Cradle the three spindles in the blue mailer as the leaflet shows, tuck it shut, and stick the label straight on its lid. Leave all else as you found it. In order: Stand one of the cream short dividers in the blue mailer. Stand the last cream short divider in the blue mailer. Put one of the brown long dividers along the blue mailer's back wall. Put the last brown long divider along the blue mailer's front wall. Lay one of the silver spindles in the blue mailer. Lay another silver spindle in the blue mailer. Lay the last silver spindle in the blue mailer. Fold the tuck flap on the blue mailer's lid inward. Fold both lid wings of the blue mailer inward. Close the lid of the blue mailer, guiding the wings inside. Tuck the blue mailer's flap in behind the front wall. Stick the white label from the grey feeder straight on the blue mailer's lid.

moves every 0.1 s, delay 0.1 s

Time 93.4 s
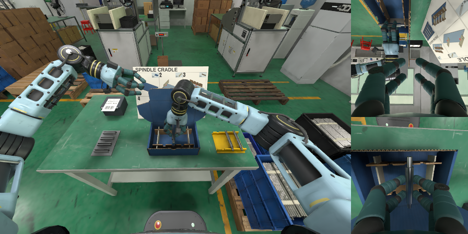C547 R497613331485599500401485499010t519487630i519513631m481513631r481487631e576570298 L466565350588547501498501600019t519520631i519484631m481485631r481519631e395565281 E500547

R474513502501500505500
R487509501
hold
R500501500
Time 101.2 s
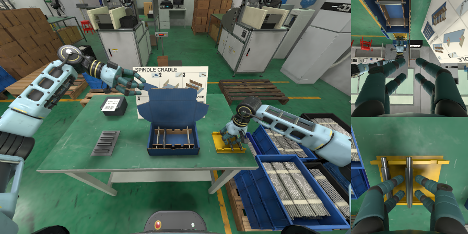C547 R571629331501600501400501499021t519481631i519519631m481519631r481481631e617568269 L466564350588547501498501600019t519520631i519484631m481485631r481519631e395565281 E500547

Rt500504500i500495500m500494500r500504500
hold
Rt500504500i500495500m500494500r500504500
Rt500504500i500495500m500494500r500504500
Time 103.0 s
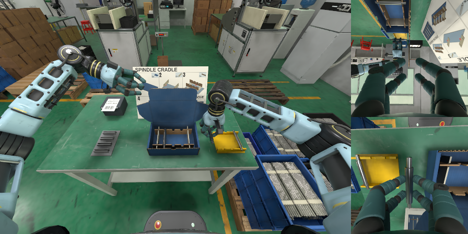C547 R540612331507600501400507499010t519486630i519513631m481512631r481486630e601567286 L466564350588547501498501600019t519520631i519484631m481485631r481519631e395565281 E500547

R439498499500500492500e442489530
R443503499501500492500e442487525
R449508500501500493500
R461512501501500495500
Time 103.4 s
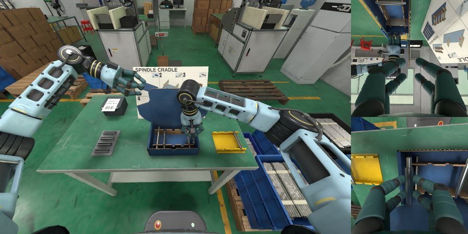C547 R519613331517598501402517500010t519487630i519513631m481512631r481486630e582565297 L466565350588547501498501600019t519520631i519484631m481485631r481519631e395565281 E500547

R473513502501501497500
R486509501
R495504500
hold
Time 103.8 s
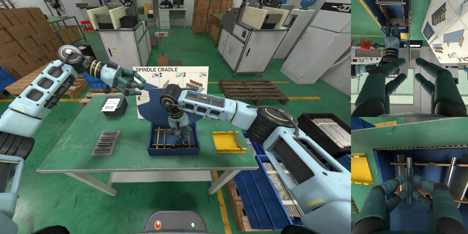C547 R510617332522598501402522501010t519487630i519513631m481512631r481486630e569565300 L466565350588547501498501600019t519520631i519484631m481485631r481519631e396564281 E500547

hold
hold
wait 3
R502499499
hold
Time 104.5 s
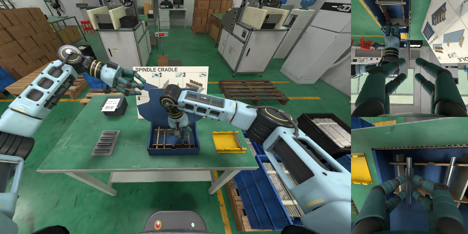C547 R510617332521598501402521501010t519487630i519513631m481512631r481486630e568565300 L466565350588547501498501600019t519520631i519484631m481485631r481519631e395565281 E500547

hold
hold
R501509500500499500500
R502518501
R502522501
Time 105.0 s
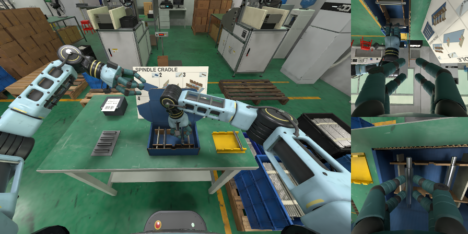C547 R510618332521598501402521500010t519487630i519513631m481512631r481486630e568566300 L466565350588547501498501600019t519520631i519484631m481485631r481519631e395565281 E500547

R502520500500499500500
R501517499
R501514498
hold
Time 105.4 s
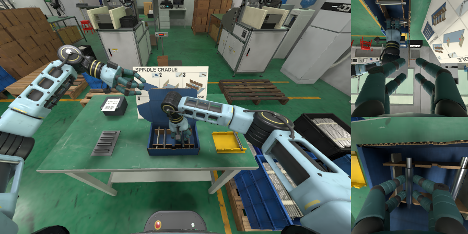C547 R510625332522598501402522499010t519487630i519513631m481513631r481486630e568568299 L466565350588547501498501600019t519520631i519484631m481485631r481519631e395565281 E500547

R501503499
hold
hold
hold
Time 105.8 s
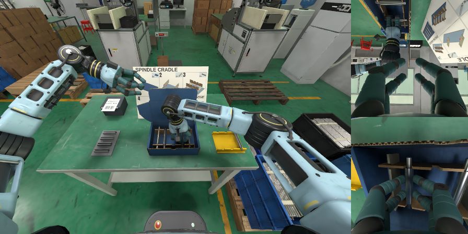C547 R510627332522598501402522499010t519487630i519513631m481512631r481486630e568569299 L466565350588547501498501600019t519520631i519484631m481485631r481519631e395565281 E500547

R501500499t500505498i500490496m500490496r500509496
Rt500501500i500501500m500500499r500501500
Rt500498500i500502500m500502500r500498500
Rt500497500i500503500m500503500r500497500
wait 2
Ri500503500m500503500r500499500
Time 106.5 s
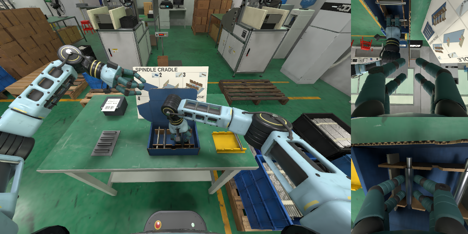C547 R510627332522598501402522499016t519483630i519516631m481516631r481483631e568569299 L466565350588547501498501600019t519520631i519484631m481485631r481519631e395565281 E500547

Rm500503500
R501493499t500499500r500499500
R501481499t500499501
R503467499t500499501
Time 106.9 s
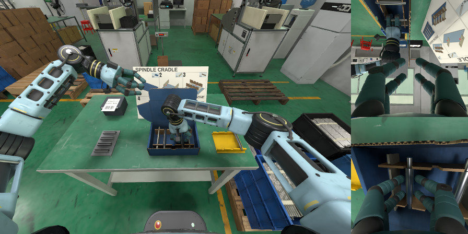C547 R510627332522598501402522499019t519483630i519518631m481518631r481482631e568569299 L466565350588547501498501600019t519520631i519484631m481485631r481519631e395565281 E500547

R507457498500500501500
R521460497500500503500t500499500r500499500e525476500
R539473495500500505500e544479494
R555487494499500507500
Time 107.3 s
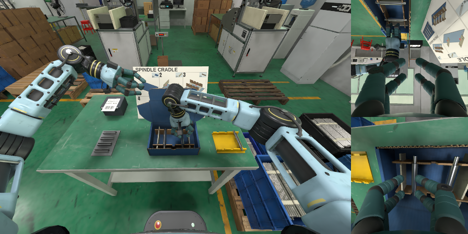C547 R513614332520598502402520499021t519481631i519519631m481519631r481482631e572563300 L466565350588547501498501600019t519520631i519484631m481485631r481519631e396565281 E500547

R564496492499500508500
R566500493499501508500
R566503494499501507500
R565505496499500506500
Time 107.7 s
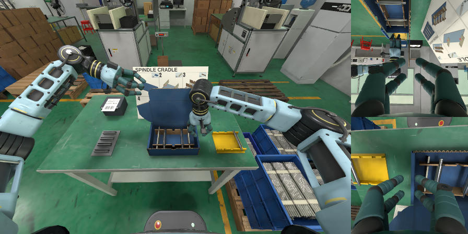C547 R532611330511599502401511499022t519481631i519519631m481519631r481481631e594561293 L466565350588547501498501600019t519520631i519484631m481485631r481519631e395565281 E500547

R565507498499500504500
R564509500499500503500
R563510501499500502500
R562511501500500502500
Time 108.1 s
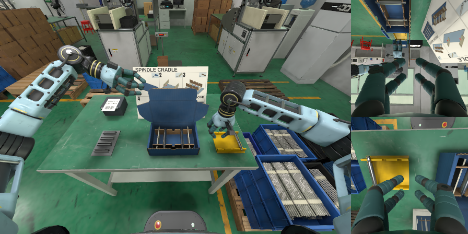C547 R554614330504600501400504499022t519481631i519519631m481519631r481481631e611561279 L466565350588547501498501600019t519520631i519484631m481485631r481519631e395565281 E500547

R559509501500501502500
R551508501
R541506500500500501500
R527504500
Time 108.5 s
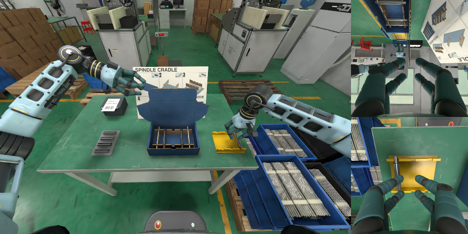C547 R575617330501600501400501500022t519481631i519519631m481519631r481481631e620560268 L466565350588547501498501600019t519520631i519484631m481485631r481519631e395565281 E500547

R514502499500500500500
hold
hold
hold
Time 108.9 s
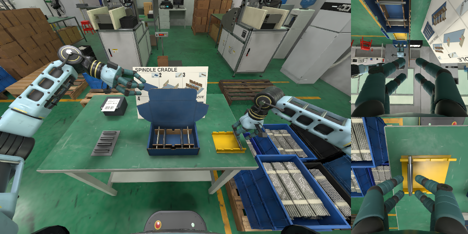C547 R582619331500600501400500500022t519481631i519519631m481519631r481481631e621560264 L466565350588547501498501600019t519520631i519484631m481485631r481519631e395565281 E500547

hold
hold
R499499499
R498499499
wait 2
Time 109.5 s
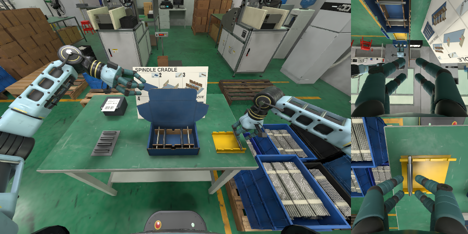C547 R582619331501600501400501500022t519481631i519519631m481519631r481481631e621560264 L466565350588547501498501600019t519520631i519484631m481485631r481519631e395565281 E500547

hold
R500508500
R500516500
R499522500
R499523499 L500499499
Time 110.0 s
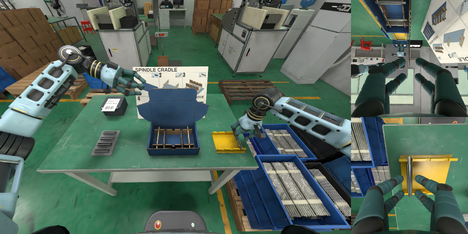C547 R582621331501600501400501500022t519481631i519519631m481519631r481481631e621561265 L466565350588547501498501600019t519520631i519484631m481485631r481519631e395565281 E500547

R500521499
R500517499
R500510499
R500504499
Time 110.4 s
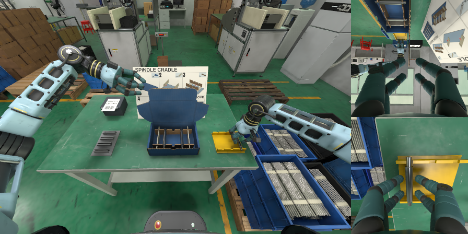C547 R582629331501600500400501500022t519481631i519519631m481519631r481481631e621563265 L466565350588547501498501600019t519520631i519484631m481485631r481519631e395565281 E500547

hold
hold
Rt500505500i500495500m500495500r500504500
hold
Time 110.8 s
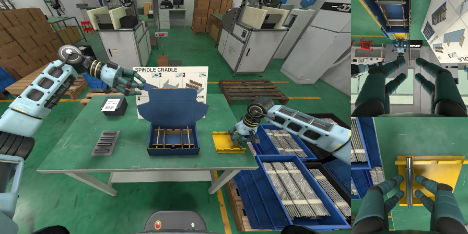C547 R582630331501600501400501500021t519481631i519519631m481519631r481481631e621563265 L466564350588547501498501600019t519520631i519484631m481485631r481519631e395565281 E500547

Rt500505500i500495500m500495500r500504500
Rt500505500i500495500m500495500r500504500
Rt500501500i500500499m500499500r500504501
Rt500502499i500498499m500498499r500501500
R500498499t500506497i500491496m500490496r500507497
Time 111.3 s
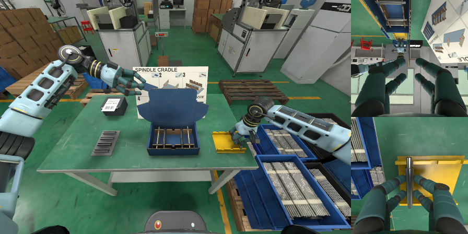C547 R582630331501600501400501500013t519486631i519515631m481515632r481485632e621563265 L466565350588547501498501600019t519520631i519484631m481485631r481519631e395565281 E500547

R499487499t500511495i500483493m500483492r500514493
R495474499t500513494i500479491m500479490r500518491
R480467499
R462468499t500512495
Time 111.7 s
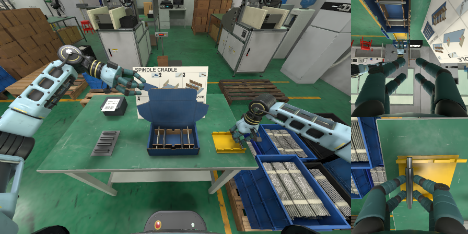C547 R581625331501600501400501500010t519487630i519513631m481513631r481487630e621562265 L466565350588547501498501600019t519520631i519484631m481485631r481519631e395565281 E500547

R446475499
R439481499
R435485500
R434486499
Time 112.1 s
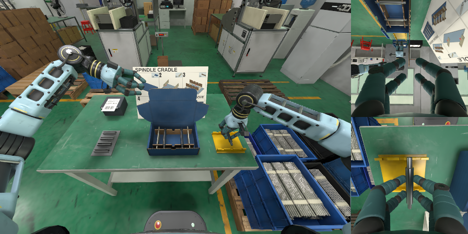C547 R563616331501600501400501500010t519487630i519513631m481513631r481487630e616562273 L466565350588547501498501600019t519520631i519484631m481485631r481519631e395565281 E500547

R434488499e463501537
R434490498e459500536
R433493498e455501534
R432496498e452502531
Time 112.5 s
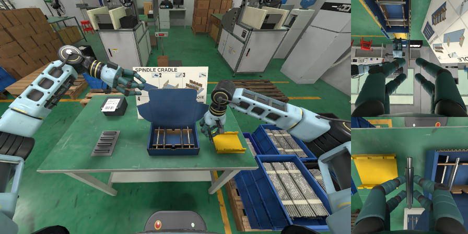C547 R539613331501600501400501500010t519487630i519513631m481513631r481487630e604563286 L466565350588547501498501600019t519520631i519484631m481485631r481519631e395565281 E500547

R432497498
R434499498
R437503499
R442507500
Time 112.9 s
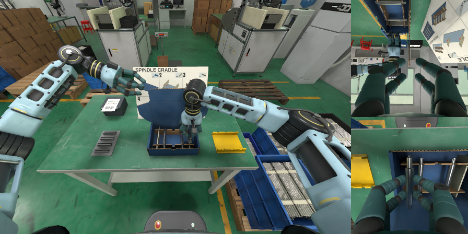C547 R516612330501600500400501500010t519487630i519513631m481513631r481487630e586564296 L466565350588547501498501600019t519520631i519484631m481485631r481519631e395565281 E500547

R454512501
R468513502
R483510501
R494505501
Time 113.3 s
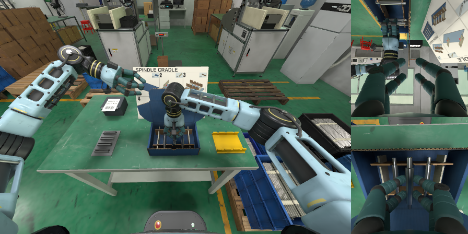C547 R500616331501600500400501500010t519487630i519513631m481513631r481487630e570565300 L466565350588547501498501600019t519520631i519484631m481485631r481519631e396565281 E500547

hold
hold
hold
hold
hold
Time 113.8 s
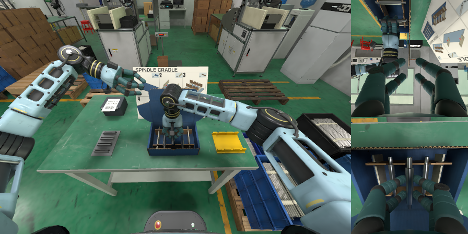C547 R499617332501600501400501500010t519487630i519513631m481513631r481487630e569566300 L466565350588547501498501600019t519520631i519484631m481485631r481519631e395565281 E500547

R502499499
hold
R502499499
hold
hold
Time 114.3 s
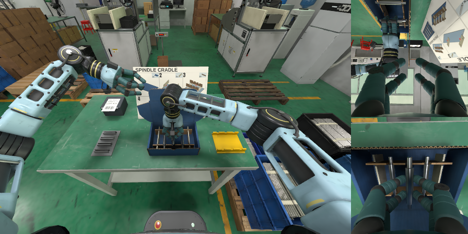C547 R499617332501600501400501500010t519487630i519513631m481513631r481487630e569566300 L466565350588547501498501600019t519520631i519484631m481485631r481519631e395565281 E500547

R502508500
R502517501499500501500
R502522501
R502520500
R501517499
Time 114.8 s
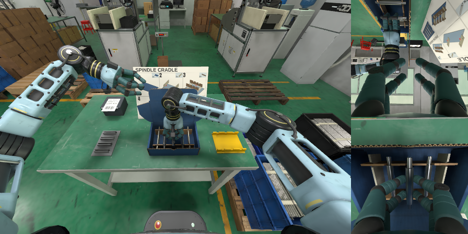C547 R499622332500600500400500500010t519487630i519513631m481513631r481487630e569568299 L466565350588547501498501600019t519520631i519484631m481485631r481519631e395565281 E500547

R501514499
R501508499
hold
hold
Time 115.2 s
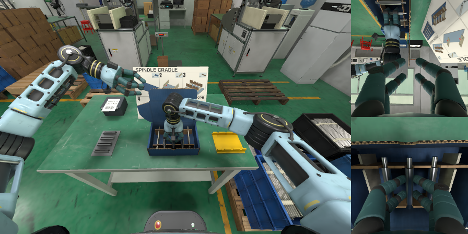C547 R499628332500600500400500500010t519487630i519513631m481513631r481487630e569570299 L466565350588547501498501600019t519520631i519484631m481485631r481519631e395565281 E500547

hold
Rt500506498i500490496m500490496r500509496
Rt500501500i500501500m500499500r500499500
Rt500498500i500502500m500502500r500498500
Rt500496500i500504500m500504500r500496500
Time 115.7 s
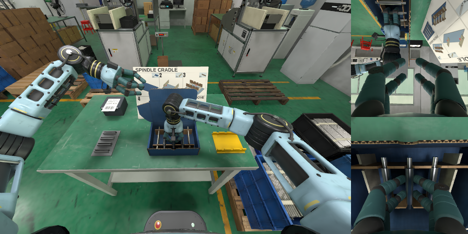C547 R500628332500600500400500500011t519487631i519514631m481514631r481486630e569570299 L466565350588547501498501600019t519520631i519484631m481485631r481519631e395565281 E500547

R501500499
Rr500499500
Rt500499500m500502500r500499500
Rt500499500i500501500
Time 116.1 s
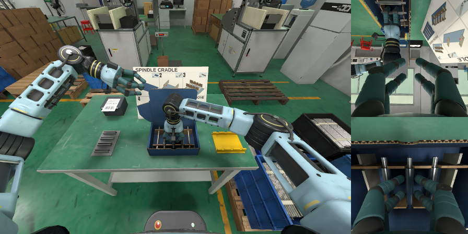C547 R500628332500600500400500500019t519483631i519518631m481518631r481483630e569570299 L466565350588547501498501600019t519520631i519484631m481485631r481519631e395565281 E500547

R501492499t500499500r500499500
R501480499t500499500
R503466499500499500500r500499500
R507456498501498501500
R516456496503494503500
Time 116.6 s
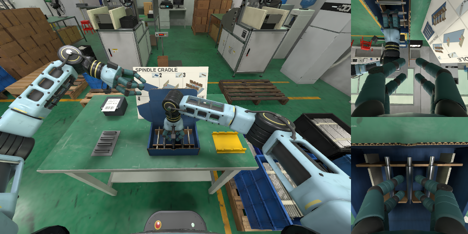C547 R500622332500600500400500499021t519482631i519519631m481519631r481482631e569568299 L466565350588547501498501600019t519520631i519484631m481485631r481519631e395565281 E500547

R528464494505488505500
R538475492506484506500
R543483491507481507500
R543486492507481508500
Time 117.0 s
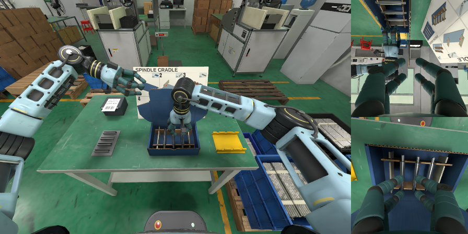C547 R507609331494600505401495488021t519481631i519519631m481519631r481481631e581563298 L466565350588547501498501600019t519520631i519484631m481485631r481519631e396565281 E500547

R541487493507480508500
R538487495508480508500
R535487497508480508500
R532487499508481508500
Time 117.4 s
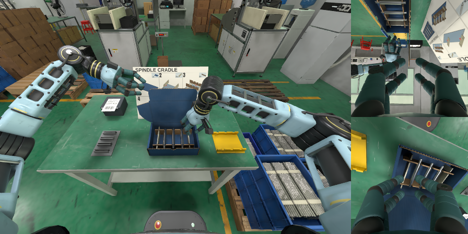C547 R521604329482598512408488464021t519481631i519519631m481519631r481481631e599563289 L466565350588547501498501600019t519520631i519484631m481485631r481519631e395565281 E500547

R530486501507481507500
R527486502507481507500
R525486504508481508500
R523486505508481508500
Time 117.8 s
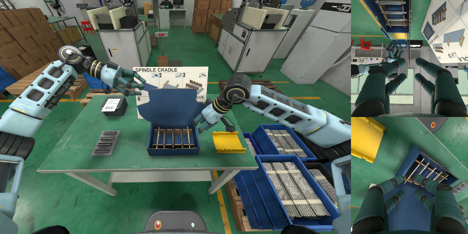C547 R531599329470594515420484442021t519481631i519519631m481519631r481481631e610562280 L466565350588547501498501600019t519520631i519484631m481485631r481519631e395565281 E500547

R522486506508481508500
R522486507508481508500
R521486508508481508500
R520486508508481508500
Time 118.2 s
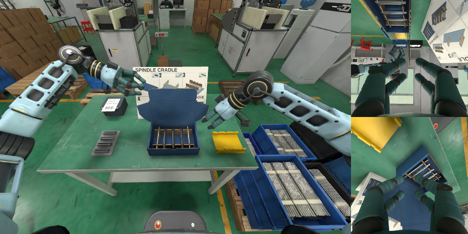C547 R538594332457589516438484423021t519481631i519519631m481519631r481481631e617561272 L466565350588547501498501600019t519520631i519484631m481485631r481519631e395565281 E500547

R519486508508481508500
R518487509508480508500
R516487512508480508500
R512487516508481508500
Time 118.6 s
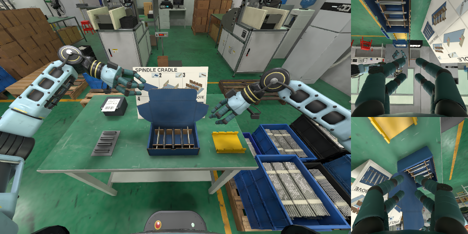C547 R545589335445583512459486410021t519481631i519519631m481519631r481481631e619561268 L466565350588547501498501600019t519520631i519484631m481485631r481519631e395565281 E500547

R507487520508481508500
R500488525508482508500
R492489530508482508500
R488490531507485507500
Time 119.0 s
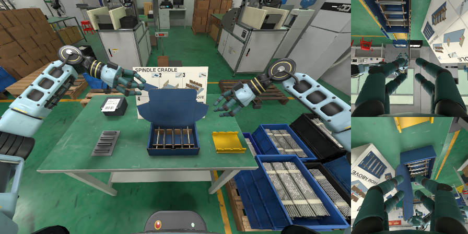C547 R547584341435576505483492402021t519481631i519519631m481519631r481481631e616563272 L466565350588547501498501600019t519520631i519484631m481485631r481519631e395565281 E500547

R487491527506488505500
R490494518504492503500
R495496508503496501500
hold
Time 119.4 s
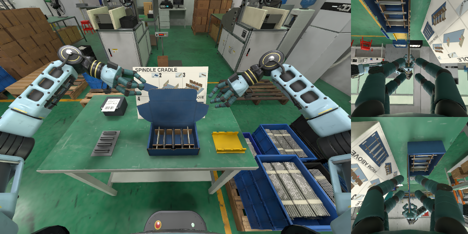C547 R544581351429570499500498400021t519481631i519519631m481519631r481481631e608563282 L466565350588547501498501600019t519520631i519484631m481485631r481519631e395565281 E500547

R500499499
hold
hold
hold
hold
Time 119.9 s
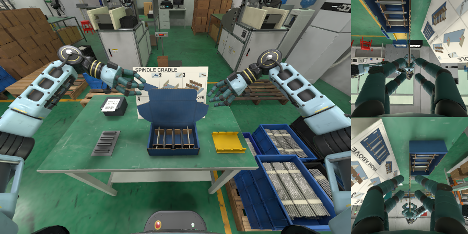C547 R543581352429570499501500400021t519481631i519519631m481519631r481481631e607563283 L466565350588547501498501600019t519520631i519484631m481485631r481519631e395565281 E500547

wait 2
R499499499 L512505499501500500500t500494500i500502500m500501500r500495500
L523511499
L534516499501500500500t500497500i500501500m500500501r500497500
L537518499502500500500t500496498i500507498m500507498r500494498
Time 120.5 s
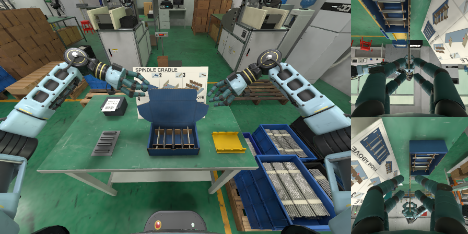C547 R543581352429570499501500400021t519481631i519519631m481519631r481481631e607563283 L471567350588547501499501600012t519515631i519486631m481486631r481516631e396566282 E500547

L532515498505500500500t500499500i500501500m500501500r500498500
L522511496510500500500
L511505495515500500500
L504502494519500500500i500498501
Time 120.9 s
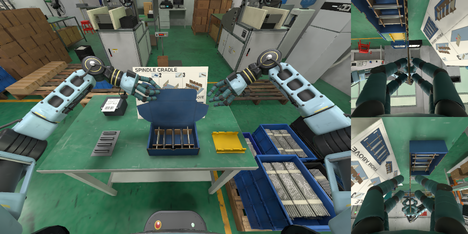C547 R543581352429570499501500400021t519481631i519519631m481519631r481481631e607563283 L481572350588547504499493600009t519513631i519488631m481488631r481513631e398569283 E500547

L501500494522500500500
R500500499 L500501494523500500500
L500501494523500500500
L500501494523500500500
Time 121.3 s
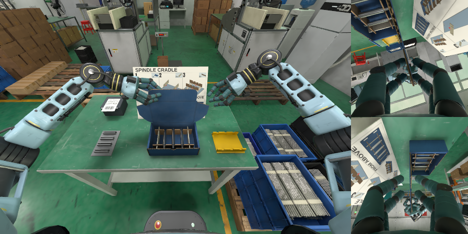C547 R543581352429570499501500400021t519481631i519519631m481519631r481481631e607563283 L482573349588544516499467595011t519514631i519486631m481487631r481514631e395571278 E500547

L500501493523500500500
L500502492523500500500r500498499
L500503491523500500500i500502499r500497499e488503483
L500503492523500501500i500503499r500495498
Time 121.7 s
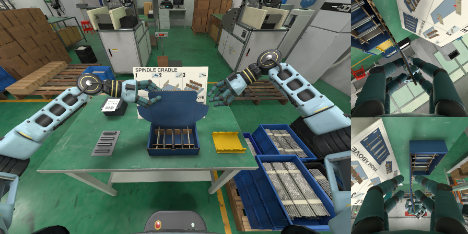C547 R543581352429570499501500400021t519481631i519519631m481519631r481481631e607563283 L481573347588538528499443582013t519514631i519484632m481487631r481517632e390573273 E500547

L500504492523500501500i500504499r500494498
L500505493523500500500r500492498
L501506493523500500500i500506498r500491497
L501507493523500500500r500489497
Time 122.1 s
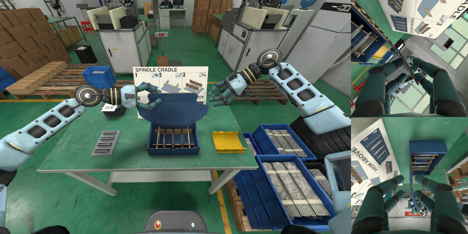C547 R543581352429570499501500400021t519481631i519519631m481519631r481481631e607563283 L481574345588529538499422563014t519514631i519483632m481487631r481520633e386574267 E500547

L501507494523500501500i500507498r500487496
L501508495523500501500i500507498r500486496
L501509495523501501500i500507498r500485495
L501510496523501501500i500508498r500484495
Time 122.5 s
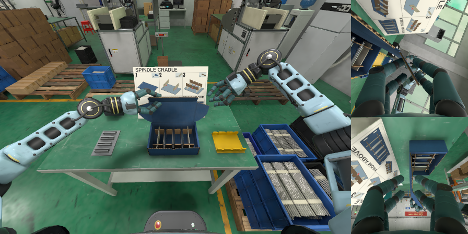C547 R543581352429570499501500400021t519481631i519519631m481519631r481481631e607563283 L482576343587518545499408540013t519514631i519484631m481487631r481520633e385577261 E500547

L501509496524501501500r500483494
L500509496524500500500i500507498r500483494
L500509497523500500500r500483494
L500509498523500500500r500484494
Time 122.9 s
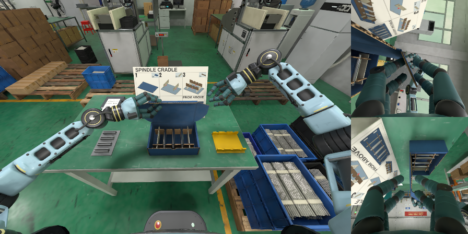C547 R543581352429570499501500400021t519481631i519519631m481519631r481481631e607563283 L482578341588506548500401512011t519514631i519486631m481487631r481516632e386584256 E500547

L500509499523500501500r500484494
L500509499524500500500i500507498r500485494
L499509499523499500500r500486494
L499509500523499500500
